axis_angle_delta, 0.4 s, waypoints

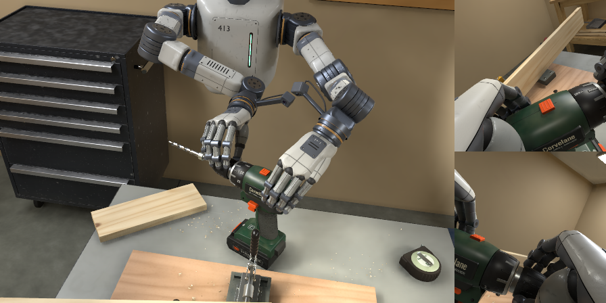R 595 71 194, 72 3 -69, 66 -32 68, 36, tips 16 22 124, 22 73 125, 4 73 126, -13 70 122, -27 69 110. L 657 176 187, 6 -32 -95, -87 44 -20, 53, tips 15 -10 124, 21 -79 125, 3 -78 125, -13 -78 122, -28 -88 110. Camera 1314 176 738, -81 -12 -58, -17 98 3

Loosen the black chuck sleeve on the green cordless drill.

right position: 0.2 -0.1 -0.2; rotation: -0.54 0.12 -0.83 0.6; gripper: 4.8; thumb: 0.0 -0.8 0.0; index: 0.0 0.7 0.0; middle: 0.0 0.7 0.0; ring: 0.0 0.9 0.0; little: 0.0 0.9 0.0
left position: 0.0 0.0 0.1; rotation: -0.29 0.12 0.95 0.2; gripper: 3.9; thumb: 0.2 -3.0 -0.6; index: 0.0 1.8 -0.4; middle: 0.0 1.1 -0.3; ring: 0.0 0.4 -0.1; little: 0.0 -0.1 0.0
